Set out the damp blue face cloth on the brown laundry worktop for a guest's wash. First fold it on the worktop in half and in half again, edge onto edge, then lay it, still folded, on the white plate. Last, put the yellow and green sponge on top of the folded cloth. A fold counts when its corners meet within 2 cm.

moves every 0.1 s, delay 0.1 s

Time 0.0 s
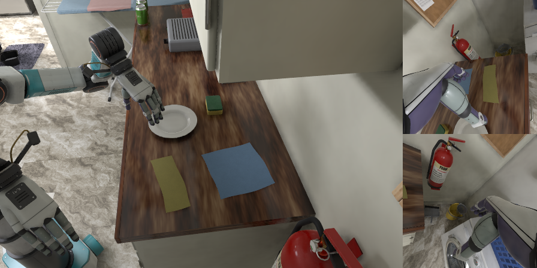C546 R423635315500600500579500438093t515490622i521603619m504605623r487605619l472601598e346588270 L454637405500600500421500562093t515510622i521397619m504395623r487394619l472399598e398645466

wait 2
Li501500500r500508502l500502501
Li502500500m501500500r500536501l501519507
Li502500500m502500500r501558485l504543503
Lr503559464l509559481
Lr504536463l509546467
Lr502514474
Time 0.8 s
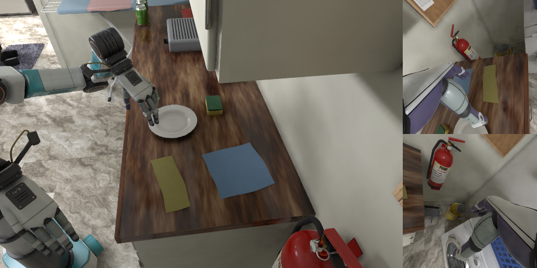C546 R423635315500600500579500438093t515490622i521603619m504605623r487605619l472601598e346588270 L454637405500600500421500562093t515510622i523397619m506395623r489454606l475444601e398645466

Lr501502490l503506489
Lr501501495l502502495
L502505496500502500500t500496500i500503501m500504500r500501497l501501497
L506514491500506500500t500493500i500506502m500507500r500501497
L510524485500510500500t500490500i500509503m500510500
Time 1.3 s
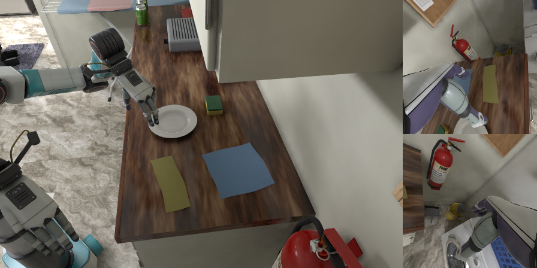C546 R423635315500600500579500438093t515490622i521603619m504605623r487605619l472601598e346588270 L455638404500600500422500563093t515509622i523397619m506396623r491468580l482468572e398646466

L514533479501514500500t500495500i500508502m500505500
R499499500 L516538475501516499500t500495500i500503501m500505500
L517539473500517499500t500499500i500499500m501500500
L517540473500517499500t500490500i500504501m500506500r500501498l501500499
L517540473500517499500t500499500i500501500m500502500r500500499l501500500
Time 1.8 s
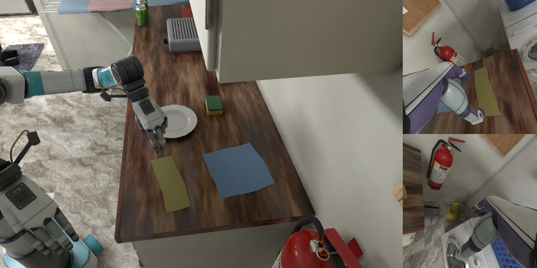C546 R423635315500600500579500438093t515490622i521603619m504605623r487605619l472601598e346588270 L462656392500600502441499581079t515499622i523406622m506406623r491469578l481468571e400647463

L516540476500515499500t500496500i500502500m500503500l501500500
L513539481499512499500t500503500i500499500m500499500
L508534487499508499500
L503526494499504499500
L500515498
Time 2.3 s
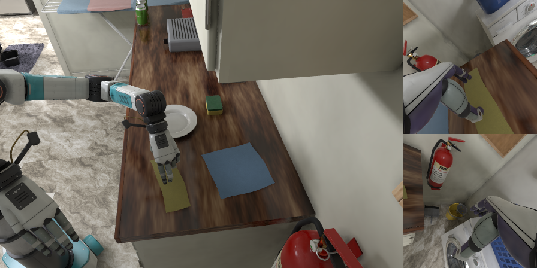C546 R423635315500600500579500438093t515490622i521603619m504605623r487605619l472601598e346588270 L470678381501600502463498593074t515497622i523407622m506408623r491469578l482468570e405651456

L500505500
L500501500
hold
hold
L499501500501500500500
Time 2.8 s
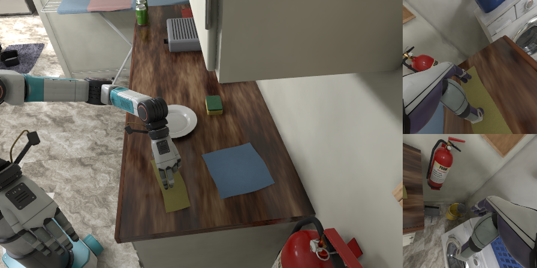C546 R423635315500600500579500438093t515490622i521603619m504605623r487605619l472601598e346588270 L470682380501600501464499593075t515497622i523407622m506408623r491469578l482468570e404653455

L499503500
L500504500
L500505500
L500505500
L500505500
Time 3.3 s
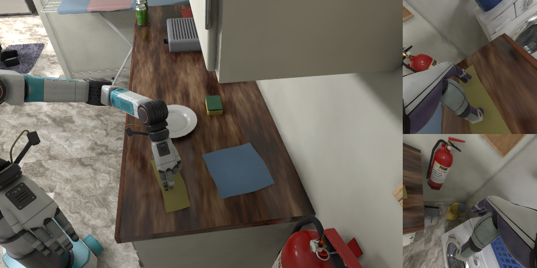C546 R423635315500600500579500438093t515490622i521603619m504605623r487605619l472601598e346588270 L470684380501600502465498593075t515497622i523407622m506408623r491469578l482468570e404653455

L500505500
L499505501
L499505501
L500505500
L500505500
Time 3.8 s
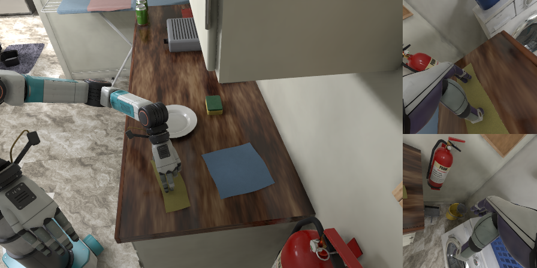C546 R423635315500600500579500438093t515490622i521603619m504605623r487605619l472601598e346588270 L470688381501600502464498593075t515497622i523407622m506408623r491469578l482468570e403655455

L500505500
L499505500
L499505500
L499506500
L499508500
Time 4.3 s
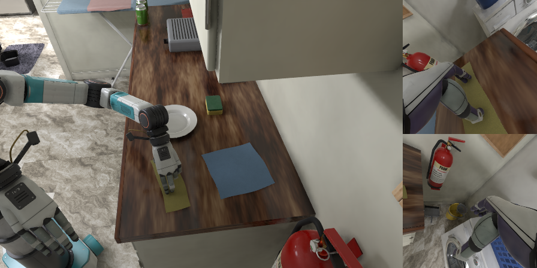C546 R423635315500600500579500438093t515490622i521603619m504605623r487605619l472601598e346588270 L470690380502600502464499593075t515498622i523407622m506408623r491469578l482468570e403656454

L500500500
hold
Lm501499500
Lm500499500
hold
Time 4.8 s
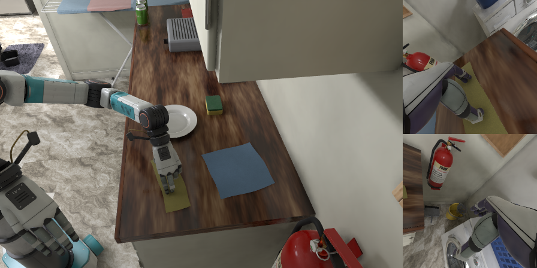C546 R423635315500600500579500438093t515490622i521603619m504605623r487605619l472601598e346588270 L470690380502600502464499593076t515498622i523407622m506408623r491469578l482468570e403656454

hold
L499501501
L498502503500498501500
L497504505501495501500
L496505507501492500500
L495505509501489500500m500501501
L494505512501487501500m500502501
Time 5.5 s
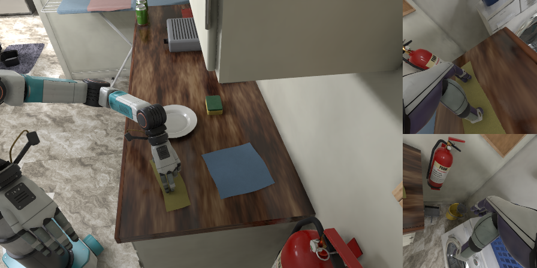C546 R423635315500600500579500438093t515490622i521603619m504605623r487605619l472601598e346587270 L470690382502600502458499591075t514496622i523407622m507405622r491469578l482468570e401656456

L494505513500486501500
L493505514501486501500t502503500m499504501
L493505514501485501500
L494505514501485501500t502504500m499505500
L494505513501485502500m499505500
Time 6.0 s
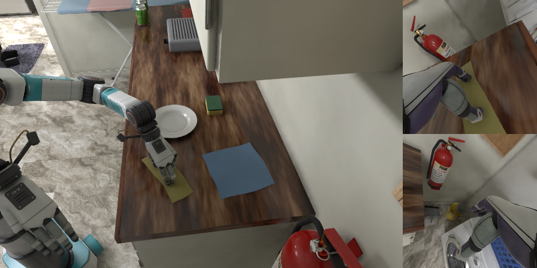C546 R423635315500600500579500438093t515490622i521603619m504605623r487605619l472601598e346588270 L467690388501600502436500577075t515496622i523407622m507405623r491469578l482468570e394657462

L494505514501485502500
L495505514501485501500m499504500
L495505514501485501500
L495505514501485501500
L496505514501485501500
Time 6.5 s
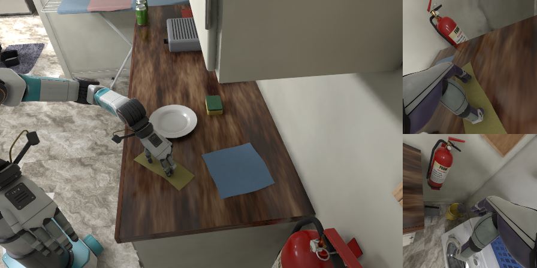C546 R423635315500600500579500438093t515490622i521603619m504605623r487605619l472601598e346588270 L464690395500600502417499556076t516498622i523407622m506408623r491469578l482468570e387660464

L497505514501485501500
L497505515500485501500m500502501
L497504515500485501500
L497504515501485501500t499501500
L498505514501485501500m499501501
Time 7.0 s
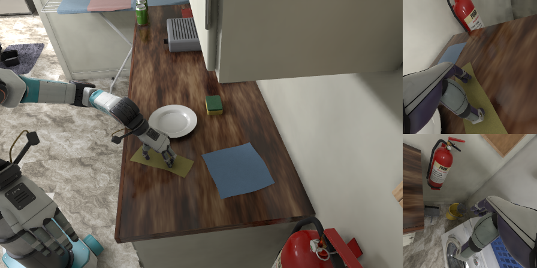C546 R423635315500600500579500438093t515490622i521603619m504605623r487605619l472601598e346588270 L463690402500600502405499531076t516498622i523407622m507408623r491469578l482468570e382664464

L498505514501485501500
L498505513501487502500t498500499
L498505512501489502500t498500500
L498505509500491501500
L498505506500494502500t500499500
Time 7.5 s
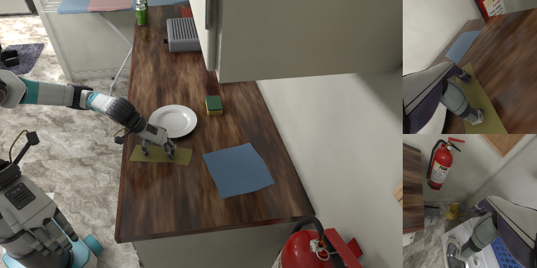C546 R423635315500600500579500438093t515490622i521603619m504605623r487605619l472601598e346588270 L462690409500600502400500505077t515499622i523407622m507408623r491469578l482468570e379667463

L499505505501496502500t500497501i500502501m499502500
Lt500492501i500505501m499505500r500501497l501500498
Lt500489500i500506501m499506499r500501496l502501496
Lt500492500i500503501m500505500r500501496
Lt500495500m500503500r500501496l502501496
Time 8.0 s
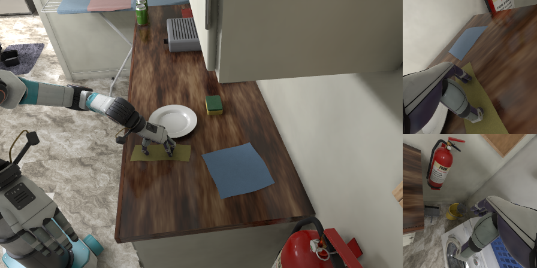C546 R423635315500600500579500438093t515490622i521603619m504605623r487605619l472601598e346588270 L462690410499600502400499501070t515495622i523411623m506410623r492469576l482468568e380667463

Lt500498500i500501500r500501496l501501496
Lt500499500r500501496l501500498
L500500500500500500500l500499500
L500494500500500501500m500502500r500499500l500499502
L500487500i500501500m500502500r500499501l500499503
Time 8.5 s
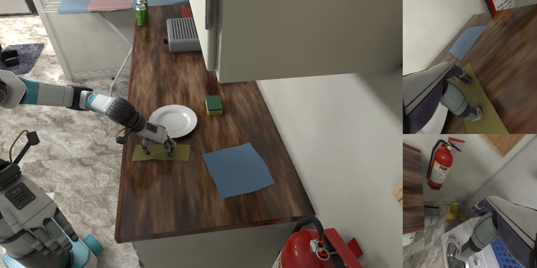C546 R423635315500600500579500438093t515490622i521603619m504605623r487605619l472601598e346588270 L462690410499600503400499501066t515493622i523412623m506411623r492471571l483469563e380667463

L509479498t500503500i500497500m500498500r500499503
L522475495t500505500i500494499m500495500r499499503l500500502
L535481492t500505500i500495499m500495500r499499503l500500502
L543492490499499500500r500499503l500499502
L546498490r500500502l500499502
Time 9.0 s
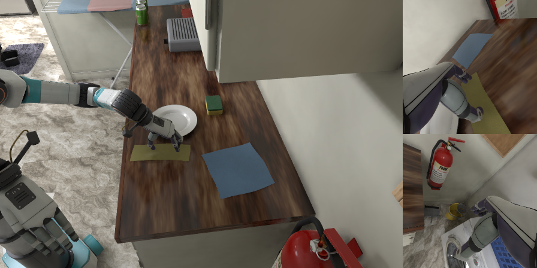C546 R423635315500600500579500438093t515490622i521603619m504605623r487605619l472601598e346587270 L471680408498600503400498501073t515496622i523408622m506409623r491469576l482469566e391661460

L547499490500499500500l500499504
L547499489
L547500489499499499500
L546500489
L546500488
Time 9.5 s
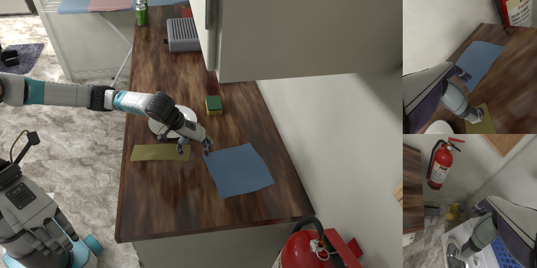C546 R423635315500600500579500438093t515490622i521603619m504605623r487605619l472601598e346588270 L497680402496600502400497498075t515497622i523407622m506408623r491469578l482468570e409655446

L547500488500499498500
L547500488
L542506489500499499500
L535514491
L522519494
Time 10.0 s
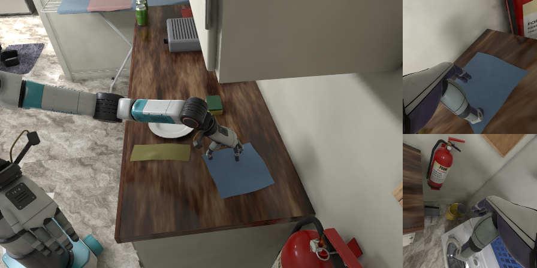C546 R423635315500600500579500438093t515490622i521603619m504605623r487605619l472601598e346587270 L522681396496600501400496497075t515497622i523407622m506408623r491469578l482468570e424647423

L508520497
L501514499
L500505499
hold
hold
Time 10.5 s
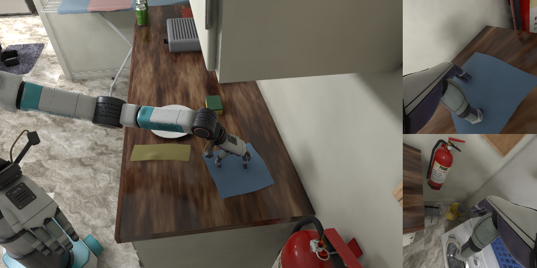C546 R423635315500600500579500438093t515490622i521603619m504605623r487605619l472601598e346588270 L528688395497600501400497497075t515497622i523407622m506408623r491469578l482468570e426645416

hold
L500501500
L500503500
L499504500
L499504500
